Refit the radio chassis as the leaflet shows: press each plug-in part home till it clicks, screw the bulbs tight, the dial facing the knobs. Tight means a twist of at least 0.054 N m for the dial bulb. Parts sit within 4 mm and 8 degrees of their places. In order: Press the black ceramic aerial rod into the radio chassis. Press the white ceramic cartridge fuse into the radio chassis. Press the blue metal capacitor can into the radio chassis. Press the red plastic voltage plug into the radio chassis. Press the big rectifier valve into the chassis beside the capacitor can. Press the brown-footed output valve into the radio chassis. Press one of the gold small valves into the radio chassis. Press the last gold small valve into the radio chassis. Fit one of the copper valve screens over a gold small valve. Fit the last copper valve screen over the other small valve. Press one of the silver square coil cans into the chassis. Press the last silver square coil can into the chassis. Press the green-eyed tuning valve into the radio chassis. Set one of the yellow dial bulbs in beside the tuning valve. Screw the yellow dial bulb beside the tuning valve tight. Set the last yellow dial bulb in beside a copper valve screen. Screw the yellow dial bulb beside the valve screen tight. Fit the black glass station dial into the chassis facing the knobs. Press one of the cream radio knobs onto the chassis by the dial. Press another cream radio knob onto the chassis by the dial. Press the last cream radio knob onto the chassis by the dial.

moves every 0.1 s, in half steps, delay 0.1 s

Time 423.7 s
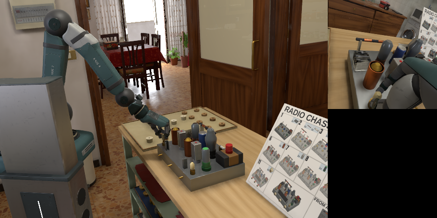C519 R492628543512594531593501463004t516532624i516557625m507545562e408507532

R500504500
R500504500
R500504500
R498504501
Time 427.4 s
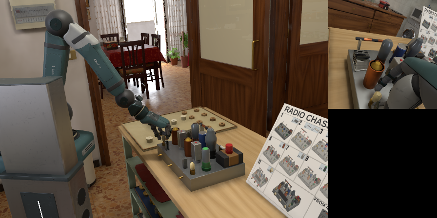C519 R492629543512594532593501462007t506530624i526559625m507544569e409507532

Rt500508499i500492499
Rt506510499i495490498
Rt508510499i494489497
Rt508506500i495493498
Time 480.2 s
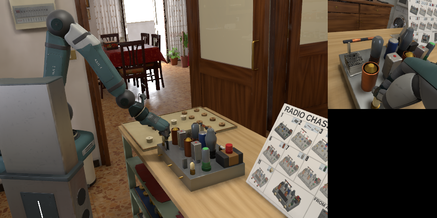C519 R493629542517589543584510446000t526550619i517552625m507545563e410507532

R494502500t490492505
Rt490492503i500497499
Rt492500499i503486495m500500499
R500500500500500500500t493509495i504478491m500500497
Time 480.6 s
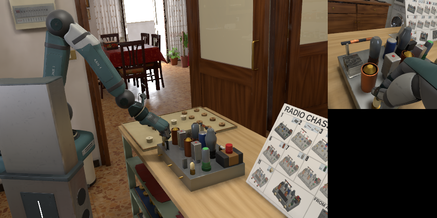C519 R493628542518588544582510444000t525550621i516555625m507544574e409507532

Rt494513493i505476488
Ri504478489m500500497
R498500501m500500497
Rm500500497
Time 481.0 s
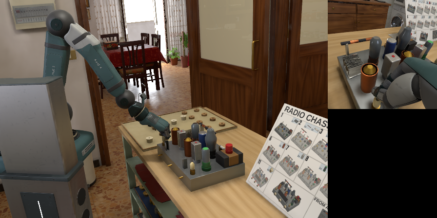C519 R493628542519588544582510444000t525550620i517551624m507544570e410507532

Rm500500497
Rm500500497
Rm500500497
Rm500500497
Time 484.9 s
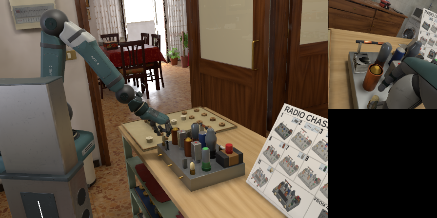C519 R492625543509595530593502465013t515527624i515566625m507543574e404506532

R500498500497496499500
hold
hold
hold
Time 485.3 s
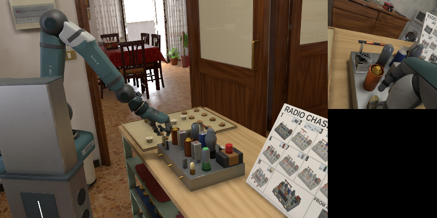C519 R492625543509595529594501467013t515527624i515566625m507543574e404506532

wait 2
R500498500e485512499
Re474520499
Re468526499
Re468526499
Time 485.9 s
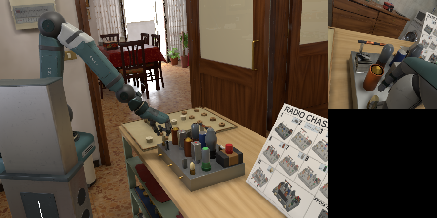C519 R491624543510595529594501467013t515527624i515566625m507543574e402507532

Re470528498
Re468528499
Re468528499
Re468528499
Re468528499
Re468528499
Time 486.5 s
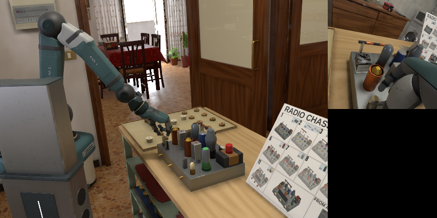C519 R492624543509595529594501467013t515527624i515566625m507543574e402507532

Re468528499
Re468528499
Re468528499
Re468528499
Re468528499
Re468528499
Re468528499
Re468528499
Re468528499
Re468528499
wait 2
R500472500
R500444500501500502500
R498434501
R500440500499500504500
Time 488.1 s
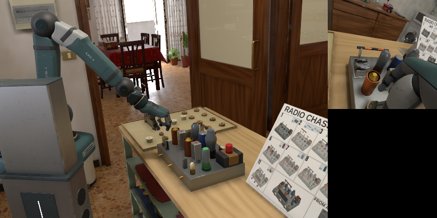C519 R491615543509595529594501466013t515527624i515566625m507543574e393507532

R503464501
R500488500
R500498500
hold
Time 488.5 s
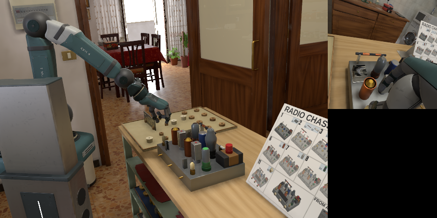C519 R492610543507596529594503466013t515527624i515566625m507543574e389507531

B500500501
B498500508
B496500521
R500500500 B493500536
B490500550
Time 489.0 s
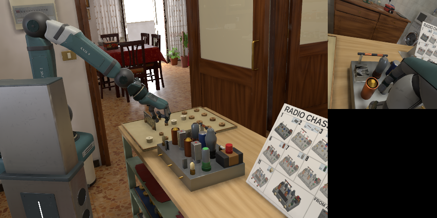C519 R490610546506596529595503470013t515527624i515566625m507543574e388507530

B488499560
R498500500 B486499569
B485499572
B485499572
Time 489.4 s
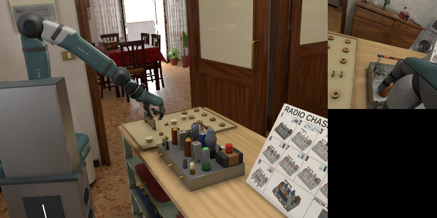C519 R482610559501595530599503489013t515527624i515566625m507543574e385507524

B486499570
B487499565
B489499555
B491500543
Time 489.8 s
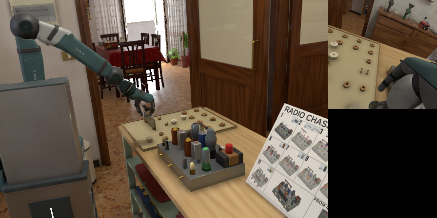C519 R471610572495595529600503509013t515527624i515566625m507543574e383507518

B493500529
R502500502 B497500515
R502500500 B505500504
B520500499
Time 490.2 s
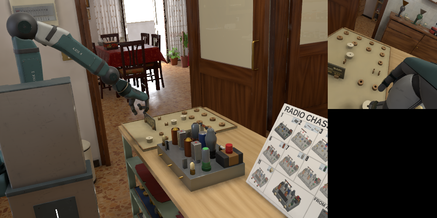C519 R466610576492595529599503517013t515527624i515566625m507543574e383507517

B535500498
B546500498
B549500498
B543500498
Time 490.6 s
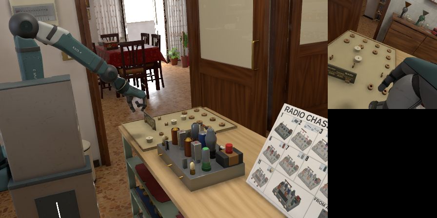C519 R462610591493595529599503516013t515527624i515566625m507543574e377507533

B530500499
B513500499
hold
hold
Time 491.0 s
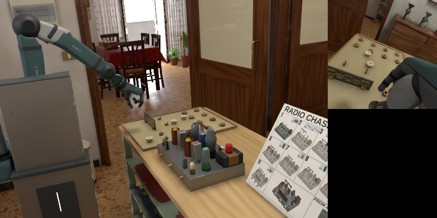C519 R459610601493596529599503516013t515527624i515566625m507543574e375507541

hold
hold
hold
hold
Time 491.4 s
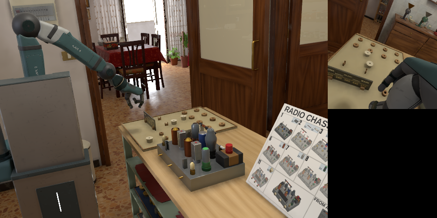C519 R459610600493596529599503516013t515527624i515566625m507543574e375507541

hold
R506500489500504500500
R514500474500508500500
R523498459498510500500
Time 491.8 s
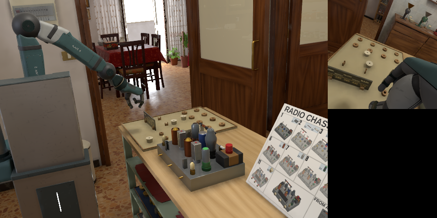C519 R460610599493595529599503514013t515527624i515566625m507543574e375507541

R530498448498514498500
R536498435498518498500
R540500423498520500500
R543498418496522499500
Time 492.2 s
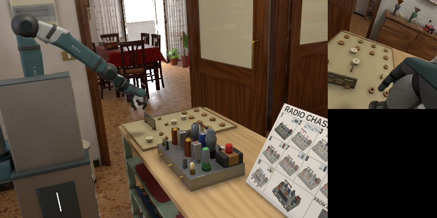C519 R466610587497596529600502503013t515527624i515566625m507543574e375507541

R545498416496522497500
R545500416496522497500
R545500418496522499500
R545500418496520499500
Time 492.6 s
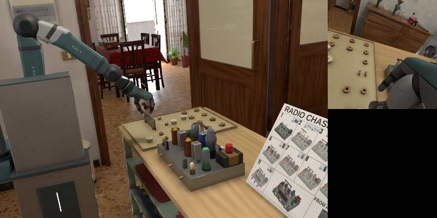C519 R476610571502596527599502486013t515527624i515566625m507543574e378507542

R547500418496520497500
R547500416496520497500
R545502416496518499500
R541516421496516499500
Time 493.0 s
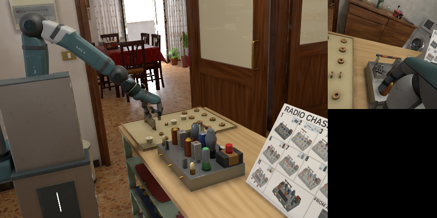C519 R486610554506597525596501472013t515527624i515566625m507543574e384507542

R534534435498514500500
R521550459498508500500
R507556481
R499548494
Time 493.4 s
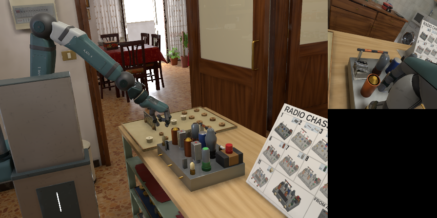C519 R492618544508597523594501465013t515527624i515566625m507543574e395509541

R500536498
R500520500
hold
hold
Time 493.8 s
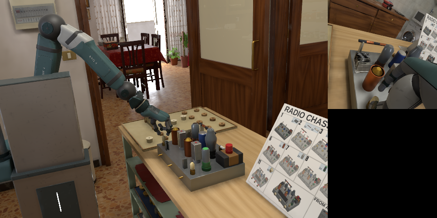C519 R492624544508597523594500465013t515527624i515566625m507543574e399510541

hold
hold
R500504498
R501508496
R501510494500502500500
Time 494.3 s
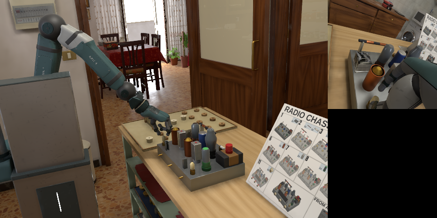C519 R492625543508597523594500465013t515527624i515566625m507543574e400510540

R501512496
R500512500
R500512500
R500512500
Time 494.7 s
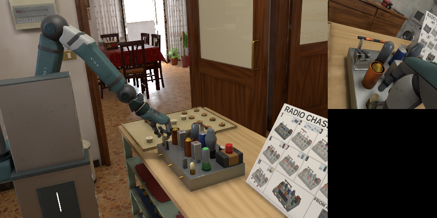C519 R492627543509597523593500464013t515527624i515566625m507543574e402511540

R502512500
R502512500
hold
hold
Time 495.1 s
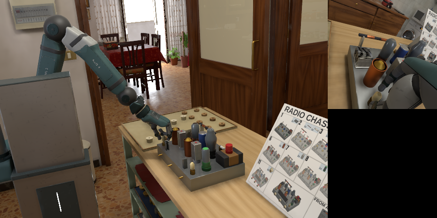C519 R492630543508597523593500464013t515527624i515566625m507543574e404511540

hold
Rt500504500i500495500
hold
Rt500504500
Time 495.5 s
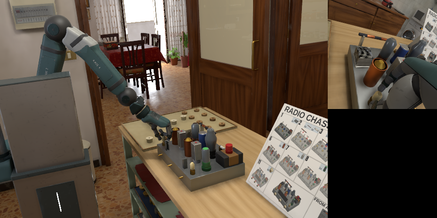C519 R492630543509597523593500464008t515530624i515563625m507543574e404511540

Rt500504500i501495500
Rt500499500i501495500
Ri501495500
Ri500495500
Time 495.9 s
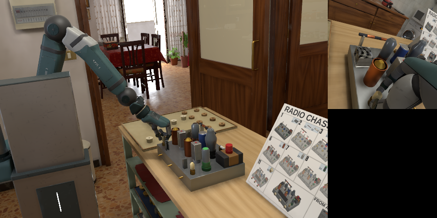C519 R492630543509597523593500464006t515529624i516558626m507543574e404511540

Rt501509498i501493497m500500499
Rt501518495i502485493m500500497
Rt502526491i504477489
Rt502524491i504478490m500500497
Rm500500497
Rm500500497
Ri503477489m500500497
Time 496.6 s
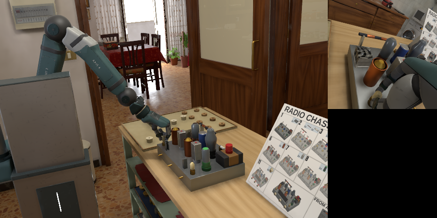C519 R492630543508597523593500464002t516533624i517556625m507543570e404511540

hold
Rm500500497
hold
R500500500502504498500m500500497
R500498500507508497500
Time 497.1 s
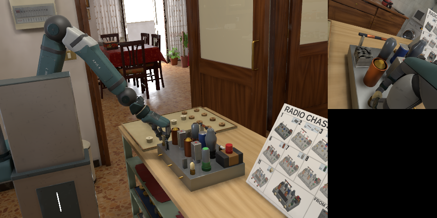C519 R492630543509597523593500464002t515533624i517556625m507544566e404511540

R500498500509510497500
R500500498509510497500t503523491m500501498
R498500498509510495500
R498500498509510495500
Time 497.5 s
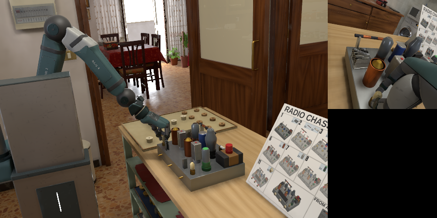C519 R492630543513595528590500457002t514533624i517556625m507544563e404511540

R498500498509510495500
R498500500509510495500
R498500500509510495500
R498500498509510495500t506523492i504478490
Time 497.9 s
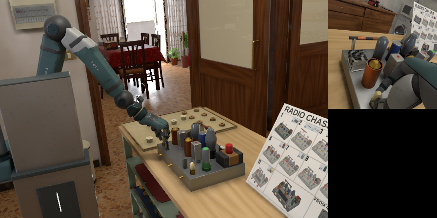C519 R492630543519593533587500450002t513533624i517556625m507545562e404511540

R498500498509510495500
R498500498509510493500
R498500498509510493500
R498500500509510495500
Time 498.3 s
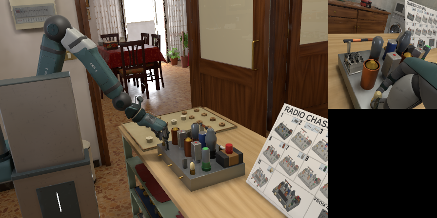C519 R492630543525589537583500444002t513533624i516557625m507545562e404511540

R498500500507506495500
R500500498503504496500
R500500498503504496500t508522491
R500500500505504497500
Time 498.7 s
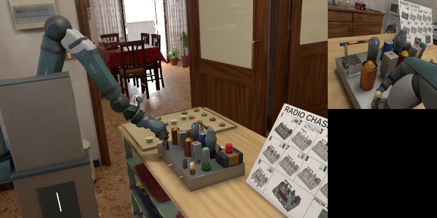C519 R492630543529587539580500440002t513533624i516557625m507545562e404511540

hold
R500500500502502498500
R498500500502502498500
hold
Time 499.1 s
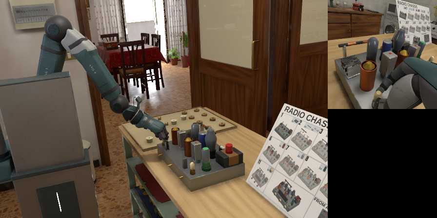C519 R492630543531586541579500439002t513534623i516557625m507545562e405512540

hold
Rt509522492i504478490
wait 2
R502498500i503477489
R502498500
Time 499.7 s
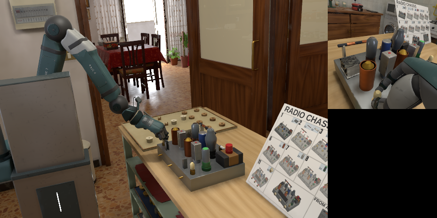C519 R491630543531586541579500439002t514534623i518557626m507545562e405512540

hold
hold
hold
Rt509523491i504478490
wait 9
Rt509523491i502477489
hold
Rt507517494i501482492
Rt502506498i500494498
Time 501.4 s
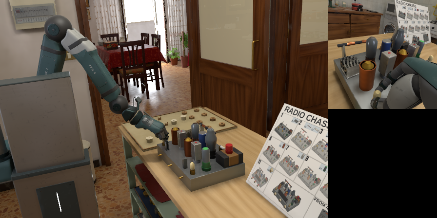C519 R491630542531586541579500438002t515533624i518557625m507545562e405512540

Rt499499500i500501500
Rt500497500i501503500
Rt500496500i500505500
Rt501495500i499508500m500499505
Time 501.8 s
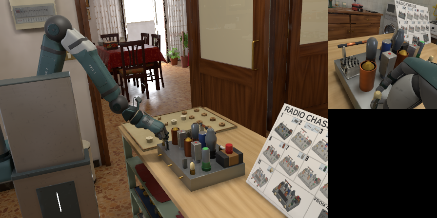C519 R492630543532586541579500438007t514530624i517560625m507545562e404511540

Rt501497500i499506500m500498507
Rt500499501i498503500m500498507
Rm500500506
R502500500493492505500t500501500m500500503
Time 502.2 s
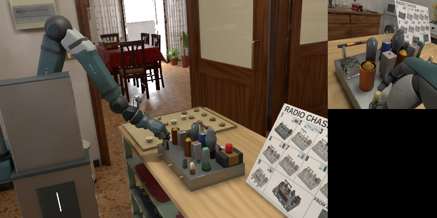C519 R492630543532586541579500438012t515527625i515566626m507542570e404511540

R504498501484484510500m500500502
R504498501482480513500m499500502
R504498503482480511500
R504498503482478509500
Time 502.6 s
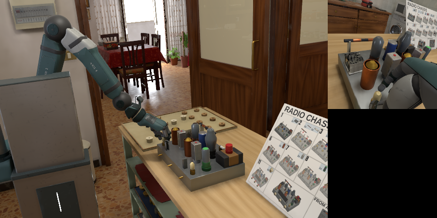C519 R492630543520592533586500450011t515528624i515566626m506542573e404511540

R504498503482478509500m500501501
R502498502482478509500
R502498502485480508500
R502498502490488502500
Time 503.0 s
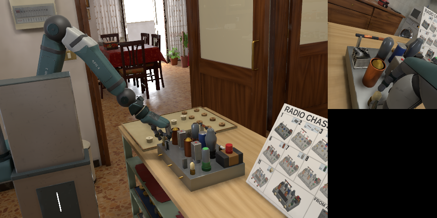C519 R492630542509597523593500464011t515528624i515566626m506543574e404511540

hold
R500500500500500500500
hold
Rt500504500i500494500
R500500502
R499502504i500494500
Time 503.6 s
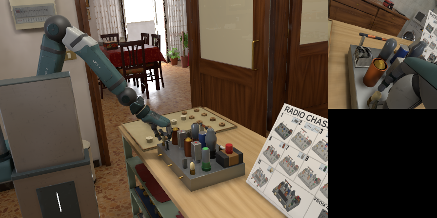C519 R492630543508597522594500466008t515530624i515564626m506543574e404511540

Rt500498500i501494500
Rt500498500i501494500
Ri501494500
Rt501509498i501491496m500500499
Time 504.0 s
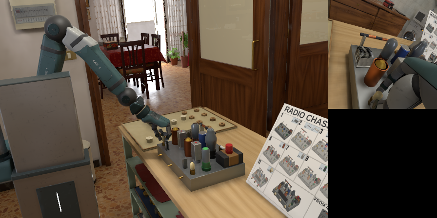C519 R492630543508597522594500466006t515529624i516558626m506543574e404511540

Rt502519495i503482492m500500497
Rt503526491i505475487
Rm500500497
Ri505475488m500500497
Rm500500497
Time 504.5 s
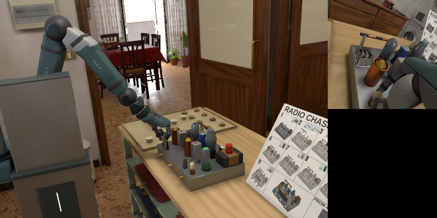C519 R492630543508597522594500466002t515533624i516556625m506543571e404511540

Rm500500497
hold
Rm500500497
hold
Rm500500497
hold
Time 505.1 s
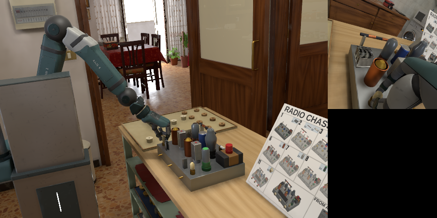C519 R492630543508597522594500466002t515533624i516556625m506544565e404511540

R500500500502504498500
R498500500507508497500m500501498
R498500500509510497500
R498500498509512497500
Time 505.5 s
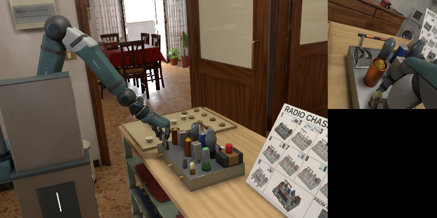C519 R492630543511596525592500461002t514533624i516556625m506545563e404511540

R498500498509512497500
R498500498509510495500
R498500498509510495500
R496500497509512495500
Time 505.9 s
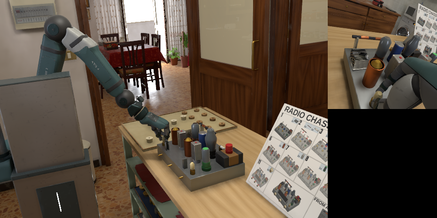C519 R492630543516594531589500454002t513533624i516556625m506545563e404511540

R496500497509512495500
R496500497509510495500
R496502497509510495500
R496502497509510493500
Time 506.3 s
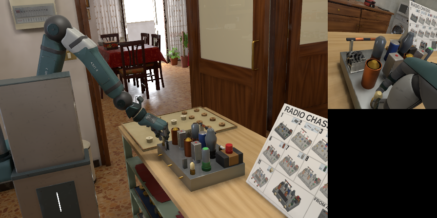C519 R492630543522591535585500447002t513533624i516556625m506545563e404511540

R496502497507508495500t507524491
R496502497505504497500
R498500500502504498500
R498500500502504498500
